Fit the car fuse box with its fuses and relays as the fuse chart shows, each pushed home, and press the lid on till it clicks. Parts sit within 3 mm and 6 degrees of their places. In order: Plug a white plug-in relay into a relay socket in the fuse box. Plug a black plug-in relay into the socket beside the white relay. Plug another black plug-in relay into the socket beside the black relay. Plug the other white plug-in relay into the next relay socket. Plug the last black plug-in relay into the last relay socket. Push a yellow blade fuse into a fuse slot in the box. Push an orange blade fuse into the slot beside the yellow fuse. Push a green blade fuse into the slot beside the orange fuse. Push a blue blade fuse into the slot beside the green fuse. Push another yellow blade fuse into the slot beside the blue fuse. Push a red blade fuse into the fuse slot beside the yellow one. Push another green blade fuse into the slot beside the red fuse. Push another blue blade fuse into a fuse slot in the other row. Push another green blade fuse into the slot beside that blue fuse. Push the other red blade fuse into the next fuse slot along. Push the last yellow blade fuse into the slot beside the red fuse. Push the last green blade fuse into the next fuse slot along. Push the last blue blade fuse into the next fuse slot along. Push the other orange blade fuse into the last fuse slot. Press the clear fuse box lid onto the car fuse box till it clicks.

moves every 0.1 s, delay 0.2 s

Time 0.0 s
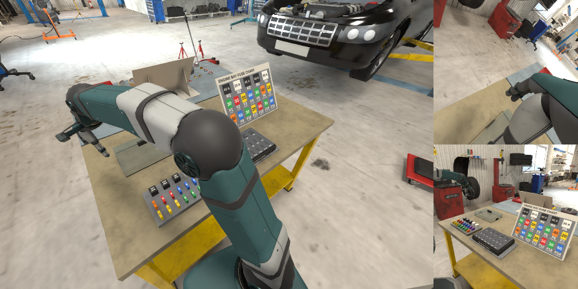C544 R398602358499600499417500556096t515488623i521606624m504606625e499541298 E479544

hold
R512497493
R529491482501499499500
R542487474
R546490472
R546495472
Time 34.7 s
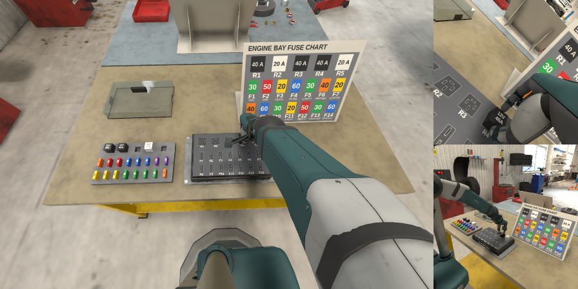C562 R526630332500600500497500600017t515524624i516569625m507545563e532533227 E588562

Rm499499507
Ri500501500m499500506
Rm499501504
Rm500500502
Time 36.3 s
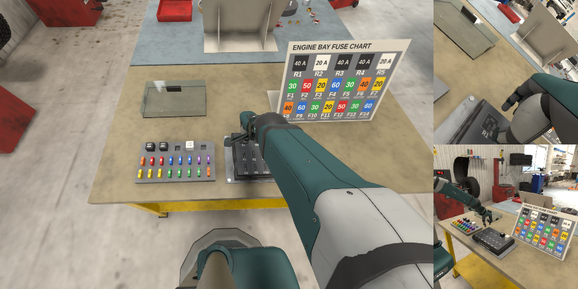C562 R525628331500600500497500600019t515523624i515571625m506544574e536532225 E588562

B429500500
B431500500
B434500500
B438500500
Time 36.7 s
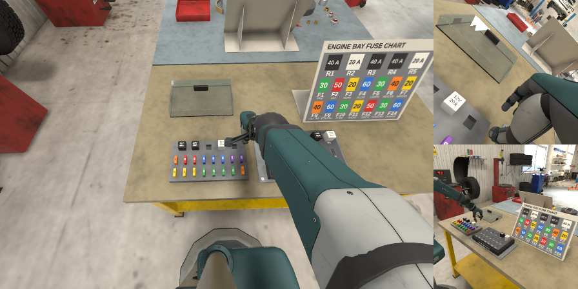C562 R525628331500600500497500600019t515523624i515571625m506544574e536532225 E588562

B444500500
B451500500
B459500500
B467500500
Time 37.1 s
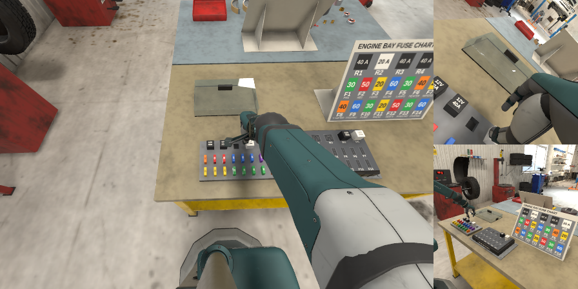C562 R525628331500600500497500600019t515523624i515571625m506544574e535532225 E588562

B475500500
B485500500
hold
hold
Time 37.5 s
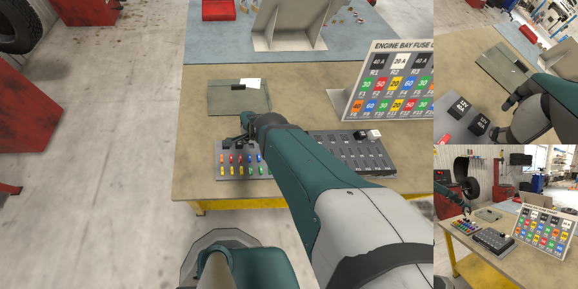C562 R526628331500600500497500600019t515523624i515571625m506544574e533532225 E588562

hold
hold
hold
hold
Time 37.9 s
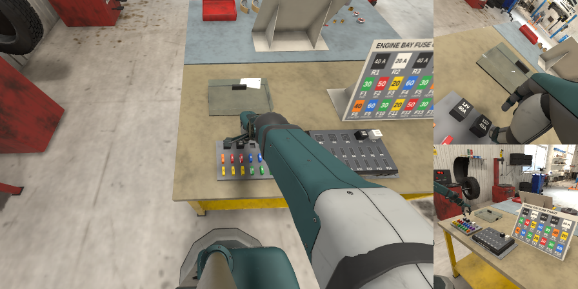C562 R525628331500600500497500600019t515523624i515571625m506544574e532532225 E588562

R498515500
R497529499500499500500
R497532500
R498525500
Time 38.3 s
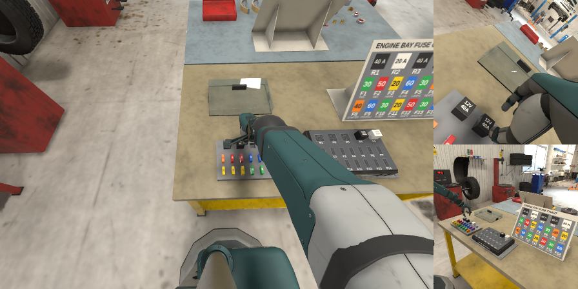C562 R525635331500600500496500600019t515523624i515571625m506544574e532533228 E588562

R499518499
R500511499
R500505500
hold
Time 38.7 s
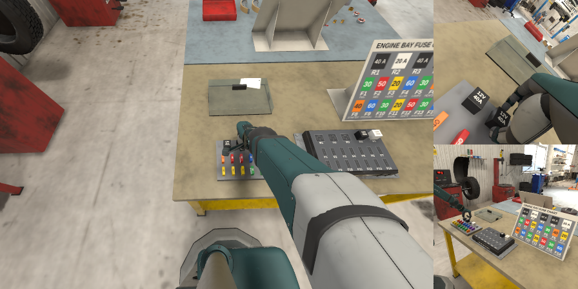C562 R524642331500600500496500600019t515523624i515571625m506544574e532535232 E588562

hold
hold
Rt500510500i500489500
hold
Rt500510500i501488500
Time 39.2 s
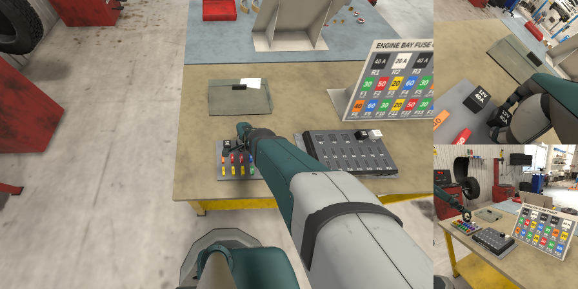C562 R524642331500600500496500600013t515527624i515567626m506544574e532536233 E588562

Rt501501500i501497499
Rt501505498i502492497m500500498
Rt501510496i502488495m500500497
R501497500t501512496
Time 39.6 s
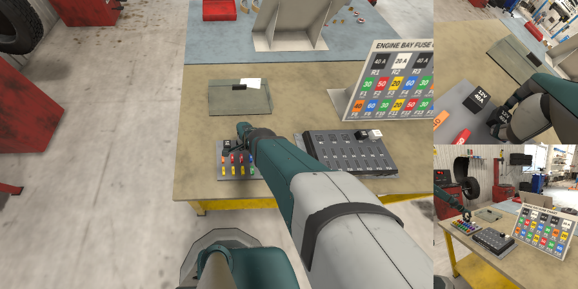C562 R524642331500600500496500600013t515526625i515566626m506544574e532535233 E588562

R501490500t501514497i501489497m500500497
R501478500m500500497
R501464501t501513497m500500497
R502460502m500500497
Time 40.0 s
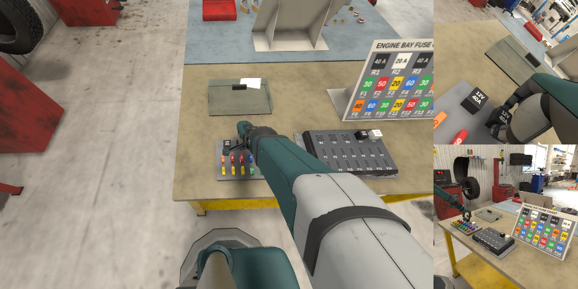C562 R525636331500600500496500600012t515528624i515565625m506544570e532534230 E588562

R503467504
R503480504m500500497
R502491503500500500500
Rm500500497
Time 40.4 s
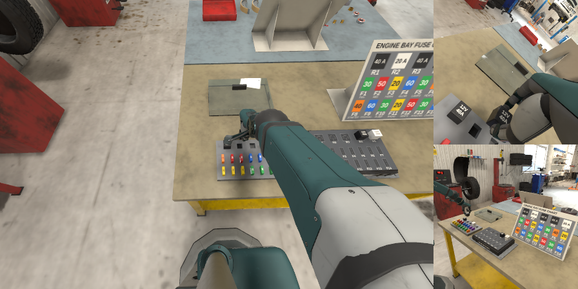C562 R525624332500600500497500600012t515528624i515566625m506544567e532532225 E588562

hold
Rm500501497
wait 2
B505500500
B514500500
